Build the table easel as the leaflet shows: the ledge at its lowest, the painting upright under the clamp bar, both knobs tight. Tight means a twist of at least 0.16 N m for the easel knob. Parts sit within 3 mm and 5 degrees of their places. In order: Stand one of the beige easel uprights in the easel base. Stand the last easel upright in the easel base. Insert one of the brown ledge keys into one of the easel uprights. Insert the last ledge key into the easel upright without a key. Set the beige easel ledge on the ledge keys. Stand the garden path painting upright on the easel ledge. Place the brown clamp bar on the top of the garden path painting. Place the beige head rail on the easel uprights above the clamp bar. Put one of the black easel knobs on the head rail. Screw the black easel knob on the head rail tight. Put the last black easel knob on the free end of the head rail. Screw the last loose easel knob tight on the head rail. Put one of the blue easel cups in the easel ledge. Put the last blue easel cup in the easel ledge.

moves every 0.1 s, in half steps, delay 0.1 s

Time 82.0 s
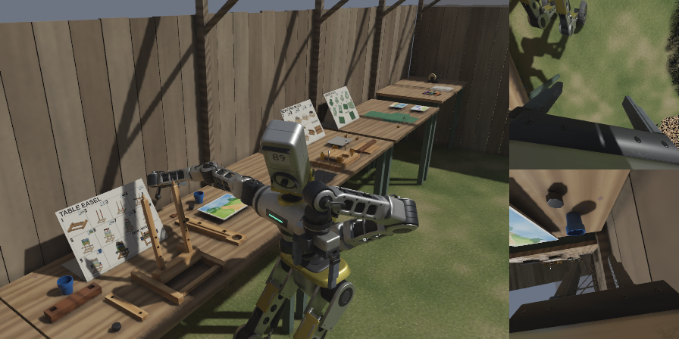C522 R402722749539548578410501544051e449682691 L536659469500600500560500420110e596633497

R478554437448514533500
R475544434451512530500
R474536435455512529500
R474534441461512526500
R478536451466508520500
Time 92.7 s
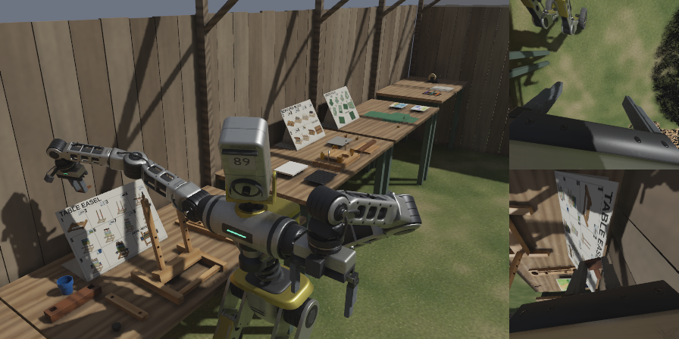C522 R327676632512593535406499534027e391639608 L531641422500600500579500439110e582615464

B501500474
R500500503 L497500500 B501500468
B501500462
R501500501 B500500456
B500500450
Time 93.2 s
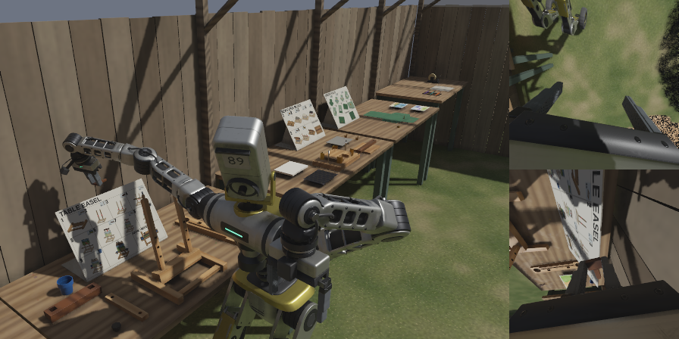C522 R337676650516593533410499545027e398639620 L517641419500600500572500430110e572615456

R501500501 B500500445
B500500440
B500500436
R501500501 B500500432
B500500429
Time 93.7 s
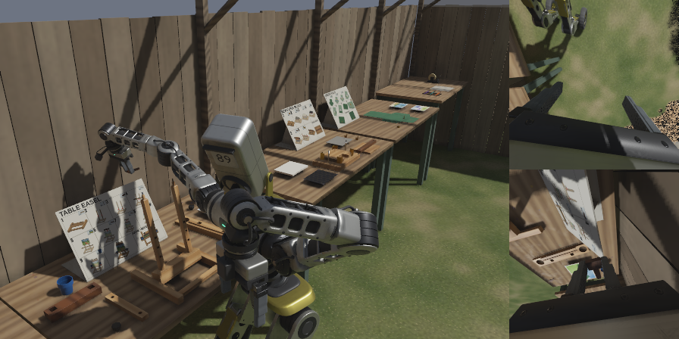C522 R364676684523593529422499563027e417639641 L489641419500600500555500416110e551615443

B500500426
L499500501 B500500423
R501500501 B500500420
B500500419
B500500418
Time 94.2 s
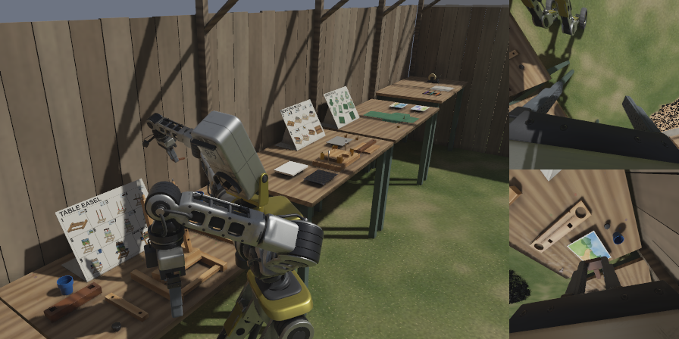C522 R411676718530593521444499583027e448639662 L452641429501600500528500404110e518614433

B500500418
B500500418
B500500419
B500500420
L499500499 B500500421
